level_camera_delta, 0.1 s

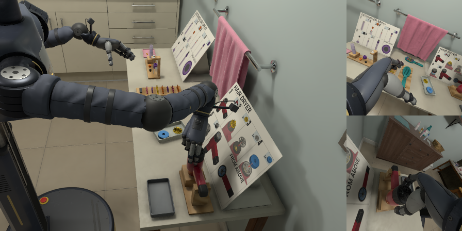R 130 756 722, 0 100 0, -33 0 -94, 72, tips 15 3 125, 24 90 125, 7 90 125, -10 40 66, -21 39 59. L -192 657 1184, 55 58 -61, -74 0 -67, 96, tips 15 12 123, 21 -106 124, 4 -106 125, -13 -107 122, -28 -104 102. Base. Camera 909, 4 63 77, 100 -6 0

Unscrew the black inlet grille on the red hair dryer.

R500500500500499500497t500502500i500497500m500497500r500500499l500500500 L500500500
